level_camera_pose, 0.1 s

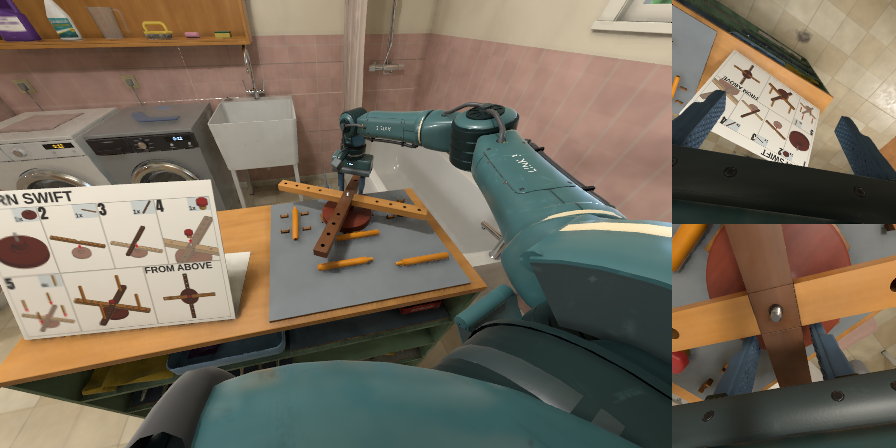R 48 411 585, 0 100 0, -95 0 32, 50. L -351 4 93, 0 100 0, -87 0 -49, 110. Base. Head -29 43. Camera 495, 0 69 73, 100 0 0
R512603396500600500405500532050 L412501273500600500413500451110 B500500500 E500500

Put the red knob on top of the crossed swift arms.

R512597396501600500405501532050
